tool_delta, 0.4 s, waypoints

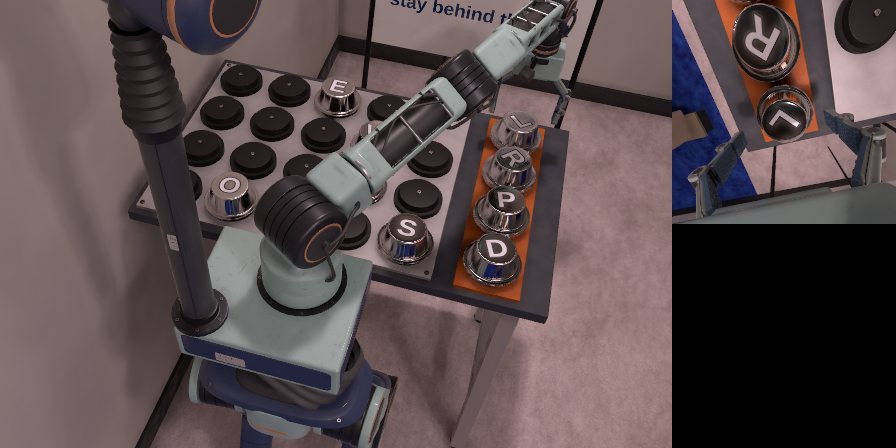R 449 1040 1191, 2 100 1, -96 1 27, 126. Base. Camera 1127, 2 77 64, 100 -3 0

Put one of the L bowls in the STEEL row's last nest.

R501502558500500501500 B500500500
